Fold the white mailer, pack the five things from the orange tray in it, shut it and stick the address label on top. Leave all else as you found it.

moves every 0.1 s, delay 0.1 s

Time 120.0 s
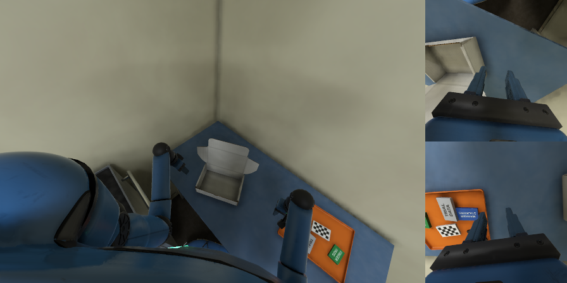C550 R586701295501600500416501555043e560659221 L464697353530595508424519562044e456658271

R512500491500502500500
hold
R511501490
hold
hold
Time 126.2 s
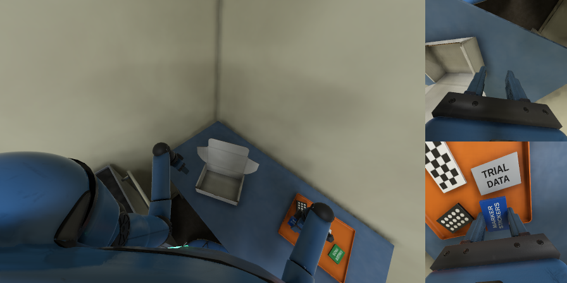C550 R613717287500600500429500430048e562659225 L464697353530595508424519562044e456658271

R500489500
hold
hold
hold
R496495502500499500500
R490489506500498500500
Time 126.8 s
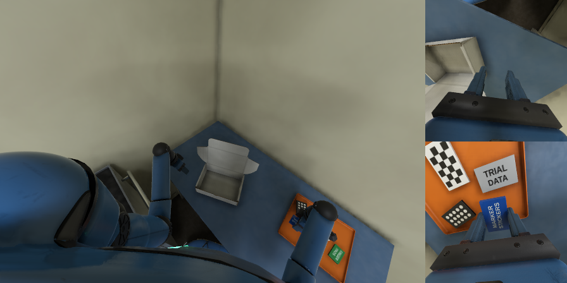C550 R613713287500600500429500430048e562659225 L464697353530595508424519562044e456658271

R480481512500496500500
R471476517500494500500
R464480521500493500500
R459487524500493501500
R456493525500493501500
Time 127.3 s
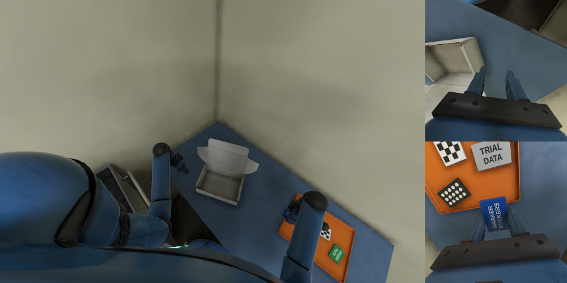C550 R600703295501600500436500424048e562659225 L464697353530595508424519562044e456658271

R455497525500492501500
R454499526500492501500
R453499527500493501500
R454499527501493501500
R455499528501493501500
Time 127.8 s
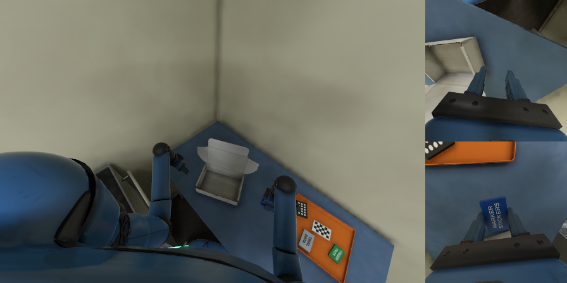C550 R575701309501600499447500415048e562659232 L464697353530595508424519562044e456658271

R455499529500493500500
R455499529500492500500
R455500529500492501500
R455500528500493501500
R457503527501494501500
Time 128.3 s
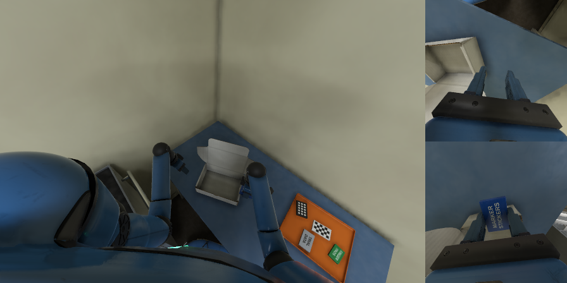C550 R550701325501600499460500408048e558656247 L464697353530595508424519562044e456658271

R460509526501495501500
R468520520500496500500
R477531514
R488537508
R496537503501500501500
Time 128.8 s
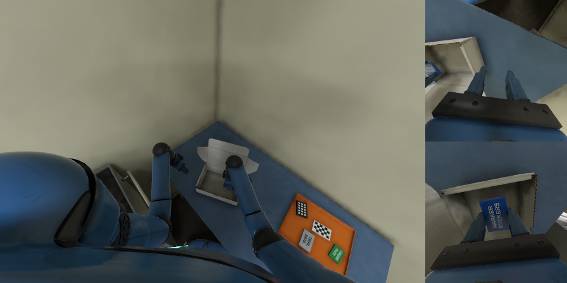C550 R530709337501600499468499405048e551651260 L465697353530595508424519562044e457658271

R500531500
R501523499
R501514499
R501507500
R501503500
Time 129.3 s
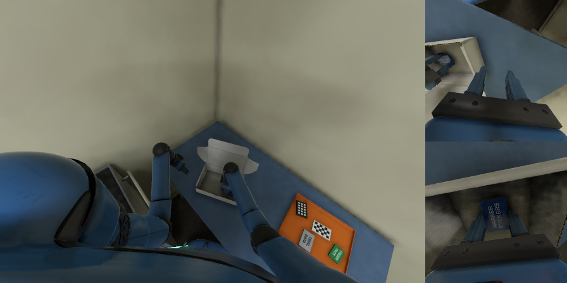C550 R529724338500600500468500405048e550650262 L464697353530595508424519562044e456658271

hold
hold
R500500500500500500514
hold
hold
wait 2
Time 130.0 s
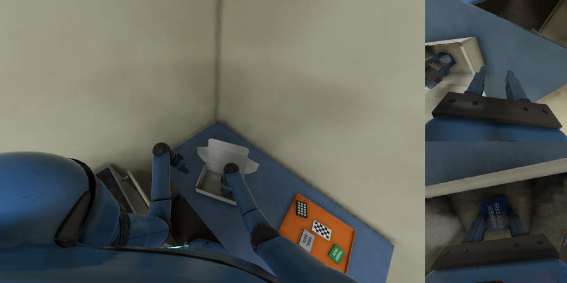C550 R529725338500600500468500405048e550650262 L464697353530595508424519562044e456658271

hold
R500498499
R500492499
R500484500
R500470500
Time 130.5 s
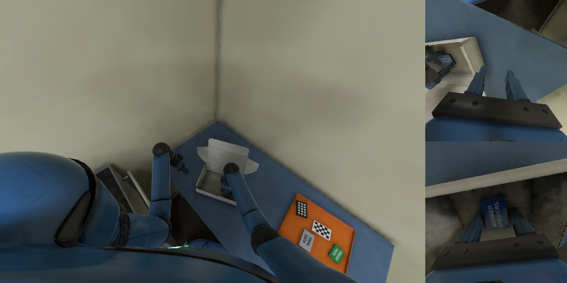C550 R529724338500600500468500405062e550650262 L464697353530595508424519562044e456658271

R501458499500501500505
R505458496500503500500
R511465492500506500506
R521478486499511500500
R529489482499515500504
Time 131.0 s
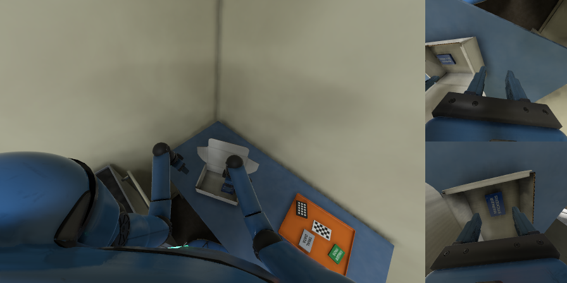C550 R531704336500600501463501407068e552652258 L464697353530595508424519562044e456658271

R533495480499517500500
R533497479500518500500
R532499477500518499500
R531500476499518499500
R530500475499518500500
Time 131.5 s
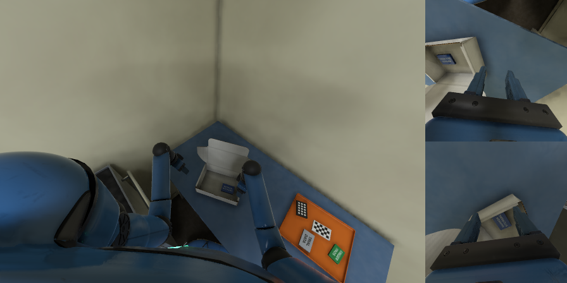C550 R549701324500600500436500423072e558656246 L464697353530595508424519562044e456658271

R530501474500518500500
R530502474500518499500
R530501475500517499500
R531501475500517500500
R532501476500518500500
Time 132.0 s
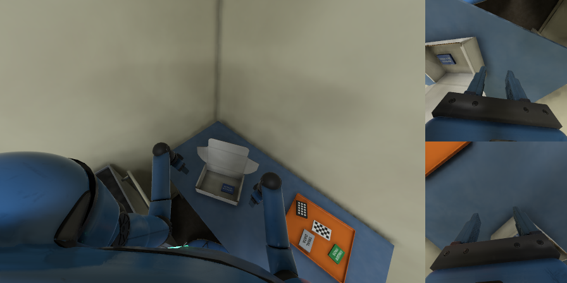C550 R566701310500600500413500450072e561659232 L464697353530595508424519562044e456658271

R532501478499518500500
R532501478499517499500
R532501478500517499500
R532501478500518500500
R532501478500518500500
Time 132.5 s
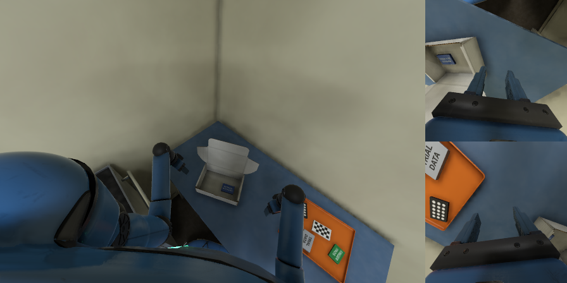C550 R584702297500600500402500482072e560659222 L464697353530595508424519562044e456658271

R532501478499518499500
R532501479499518499500
R532501479500517499500
R532502478500517499500
R532503478499518500500
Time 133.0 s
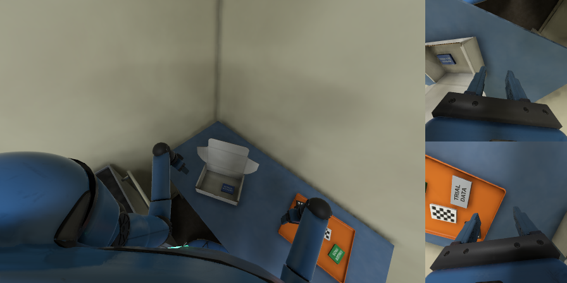C550 R602702285500600500401499517072e558659219 L464697353530595508424519562044e456658271

R529507480499518500500
R527511483500518499500
R524514485500517499500
R521515486499516499500
R516515489499513499500
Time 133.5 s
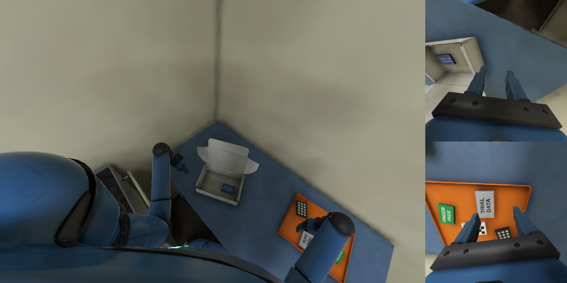C550 R617707274499600500413499550072e558659221 L464697353530595508424519562044e456658271

R511513492500509500500
R506509495
R501505499
hold
hold
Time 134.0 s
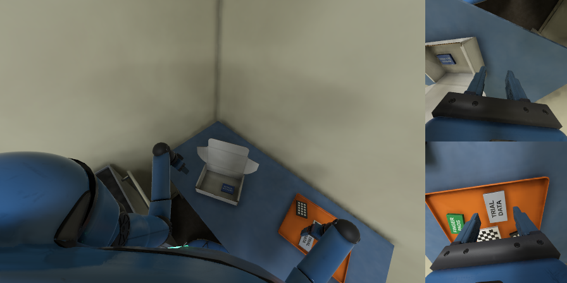C550 R623714270499600500421500562072e559659222 L464697353530595508424519562044e456658271

hold
R500508500500501499500
R501516501
R501521501500501500500
R501523500
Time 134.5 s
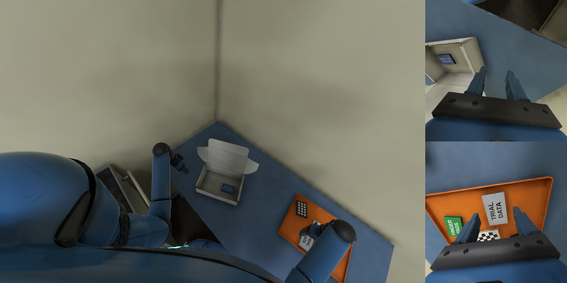C550 R623717270500600500422500562072e559659222 L464697353530595508424519562044e456658271

R500518500
R500511500
hold
hold
R500500500500500500460
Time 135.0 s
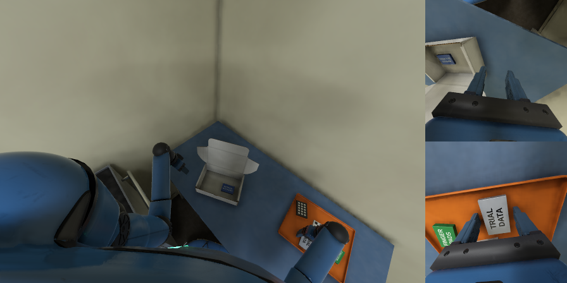C550 R623726271500600500422500563072e559659222 L464697353530595508424519562044e456658271

R500500500500500500460
R500500500500500500460
hold
R500500500500500500460
R500500500500500500490
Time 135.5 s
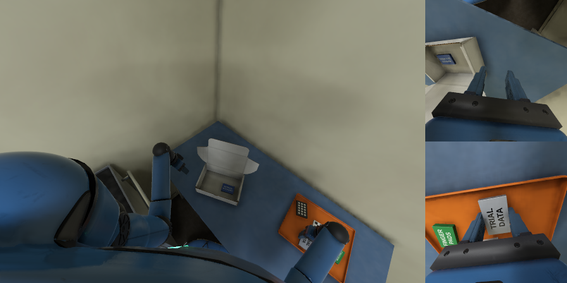C550 R623726271500600500422500563051e559659222 L464697353530595508424519562044e456658271

R500500500500500500490
R500500500500500500490
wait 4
R500493500
R500485500
R500479499
R500477499
R500479500
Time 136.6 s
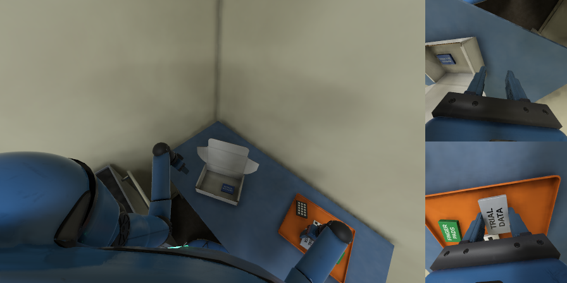C550 R623720270500600500422500563051e559659222 L464697353530595508424519562044e456658271

R500484501
R500491501
R500497500
hold
hold
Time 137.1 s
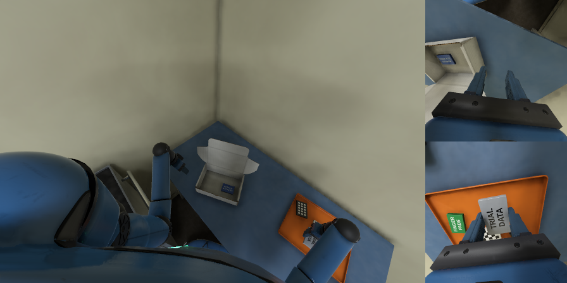C550 R623713271500600500422500563051e559659222 L464697353530595508424519562044e456658271

hold
R495494503500499500500
R489487507
R480480514500497500500
R471476519500496500500
R464480524500496500500
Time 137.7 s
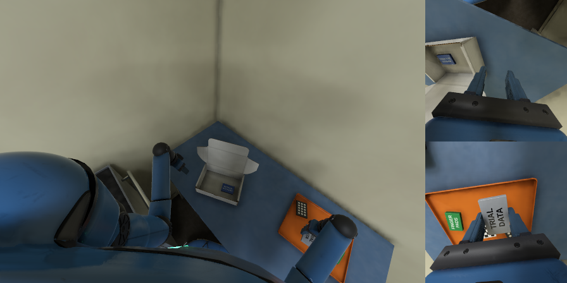C550 R618708274500600500420500561051e558659221 L464697353530595508424519562044e456658271

R459488527500495500500
R456494529500495501500
R454497530500495501500
R455498531501495501500
R455499531501496501500
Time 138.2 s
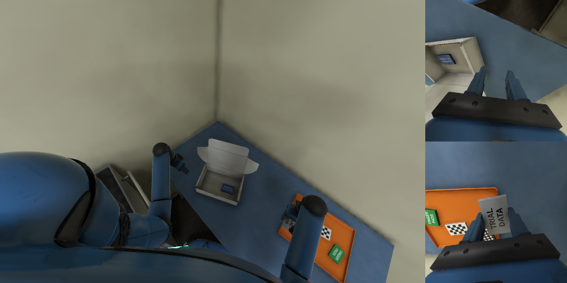C550 R595701289501600499415501553051e559659220 L464697353530595508424519562044e456658271

R455499531500496501500
R456498531500495501500
R456498532501495501500
R456499532501495501500
R456499532500495501500
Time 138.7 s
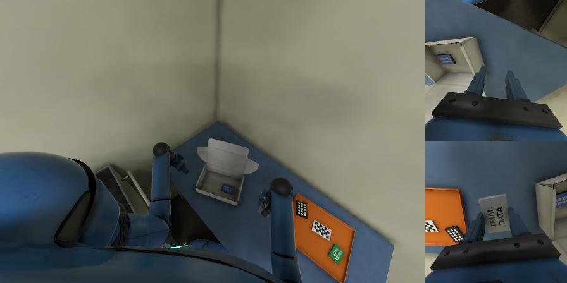C550 R570701306501600500411501546051e561659229 L464697353530595508424519562044e456658271

R456499533500496501500
R456499533501496500500
R456499533501495500500
R455500533500495501500
R455500532500496501500
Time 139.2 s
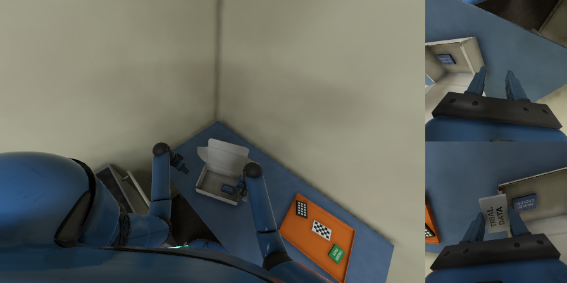C550 R546700324501600500407501537051e557656247 L464697353530595508424519562044e456658271

R454503529501497501500
R454507525501498501500
R453510521
R454512519
R460516516
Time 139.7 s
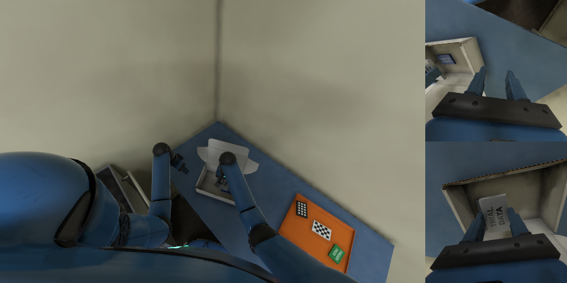C550 R521704339500600500405501533051e547648264 L464697353530595508424519562044e456658271

R467521514
R480529509
R491534504
R497531501
R500523501
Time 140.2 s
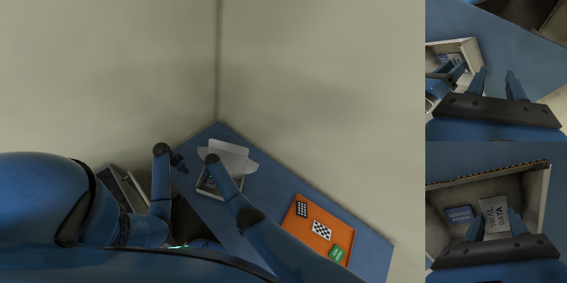C550 R506718345500600500405501533051e538640274 L465697353530595508424519562044e457658271

R501514500
R500506501
R500504500
hold
hold
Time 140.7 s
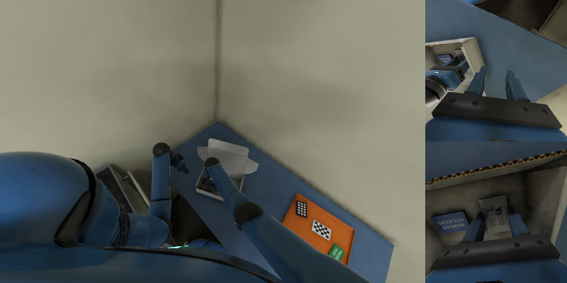C550 R506724346500600500405500533051e536637278 L464697354530595508424519562044e456658272

R500500501
hold
hold
hold
hold
